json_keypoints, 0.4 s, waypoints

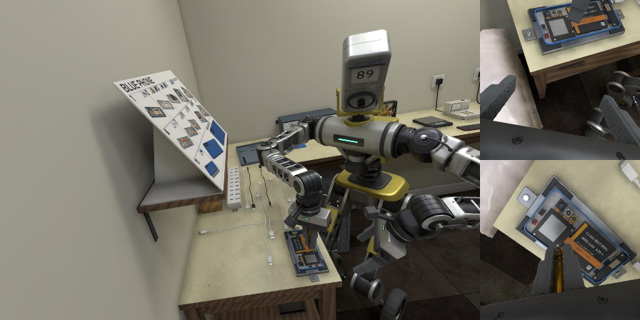R 461 79 63, 0 0 -100, 29 -96 0, 9. L 410 206 68, 24 -56 -79, -92 -39 0, 110. Base. Camera 899 425 612, -51 -75 -41, -77 62 -17
{"right": {"points": [460.6, 78.6, 183.0, 456.8, 93.0, 63.0, 465.3, 65.1, 62.9]}, "left": {"points": [381.9, 273.2, 163.3, 350.6, 180.5, 68.1, 470.2, 231.4, 68.0]}, "base": [0.0, 0.0, 0.000]}

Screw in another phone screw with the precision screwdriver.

{"right": {"points": [468.6, 72.3, 183.0, 463.2, 81.3, 63.1, 474.4, 64.5, 63.0]}, "left": {"points": [381.8, 273.1, 163.2, 350.6, 180.4, 68.1, 470.2, 231.3, 68.0]}, "base": [-0.1, 0.0, 0.000]}
